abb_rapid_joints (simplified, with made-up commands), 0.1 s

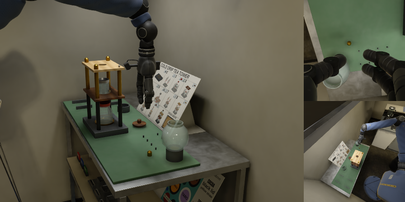R joints 133 43 -134 100 -72 28 51, 777 -379 239, 0 3 -100, 4 100 3, 30, tips 0 -27 177, 15 26 178, -15 26 178. Torso joints 604. Base. Camera 482 -1605 643, 24 92 -31, 97 -25 1
MoveAbsJ [132.8,43.4,-133.8,99.5,-72.3,28.1,51.1], v10, fine, tool0;
g_MoveTo 30.3;
Set_thumb [0.0,-26.9,176.8];
Set_index [15.2,25.6,178.1];
Set_middle [-15.2,26.1,178.4];
Set_torso [604.3];
Set_base [0.0,0.0,0.0];

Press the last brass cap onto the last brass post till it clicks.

MoveAbsJ [129.8,44.7,-134.6,99.3,-70.0,25.0,50.4], v300, fine, tool0;
Set_thumb [0.0,-27.0,176.8];
Set_index [15.2,25.5,178.0];
Set_middle [-15.2,26.0,178.5];
Set_base [0.0,-0.1,0.0];
